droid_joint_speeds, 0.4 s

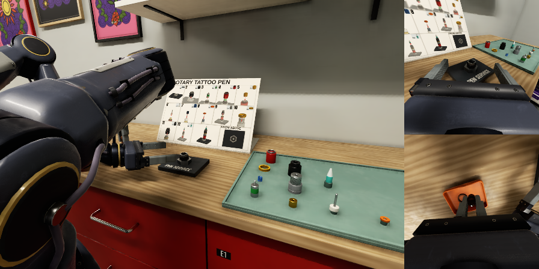R joints -18 84 59 45 -73 91 -108, 543 150 71, 0 0 -100, -22 -97 0, 17. L joints 3 66 15 120 150 68 -31, 502 -60 64, 73 -68 -9, -68 -73 0, 110. Torso joints 530. Base. Camera 16 -403 288, 87 40 -29, 41 -91 -3

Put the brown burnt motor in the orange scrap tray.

[0.04, 0.08, 0.05, 0.03, -0.10, -0.03, -0.07, 0.90, 0.00, 0.02, 0.00, -0.01, -0.01, 0.01, 0.00, 0.00, 0.005, 0.000, 0.000, 0.000]
